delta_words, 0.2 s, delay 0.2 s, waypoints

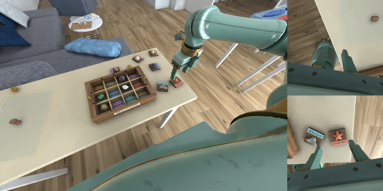R 172 349 327, 0 100 0, 83 0 56, 70. L -465 250 -55, 1 100 0, 16 0 99, 36. Base. Camera 1228, 0 86 50, 100 0 0

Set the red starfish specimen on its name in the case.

R down 9 away 1 cw 1 close 27 L right 1 away 1 B500500500
